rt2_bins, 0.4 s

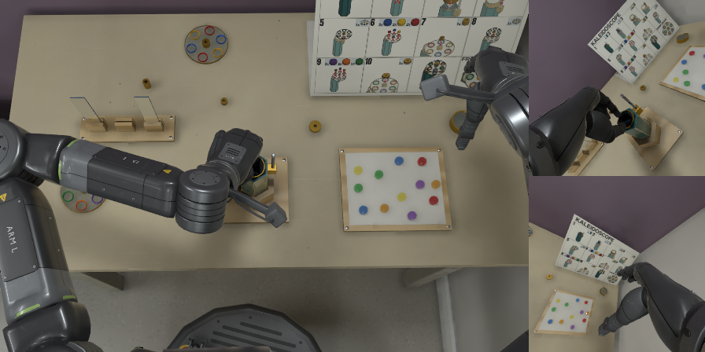R 530 -213 397, 0 0 -100, 100 0 0, 96, tips 15 -12 123, 21 106 124, 4 106 125, -13 107 122, -28 104 102. L 432 83 186, 11 -2 -99, -99 10 -12, 4, tips 16 -33 124, 15 -61 125, 7 -43 73, -10 -40 66, -21 -39 59. Base. Camera 139 -16 1091, 30 7 -95, 25 -97 1

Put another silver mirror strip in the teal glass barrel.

0 128 128 128 128 128 128 0 128 128 128 128 128 128 128 128 128 128 128 128 128 128 128 131 143 145 130 143 142 245 128 128 128 128 128 128 128 128 128 128 128 128 128 128 128 128 128 128
